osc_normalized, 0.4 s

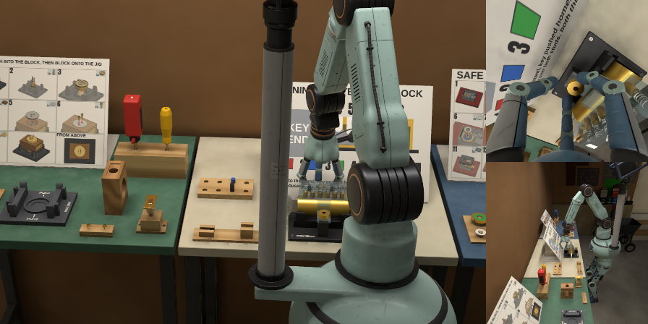R 396 103 77, 7 0 -100, -100 -2 -7, 36, tips 0 -24 147, 27 10 148, -21 12 146. Base. Camera -1268 192 1163, 85 5 -53, 7 -100 1

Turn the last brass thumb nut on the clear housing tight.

[-0.021, -0.050, 0.004, 0.000, 0.000, 0.000, 0.53, 0.000, 0.000, 0.000, -0.025, 0.010, -0.010, 0.000, 0.000, 0.000, 0.000, 0.000, 0.000]
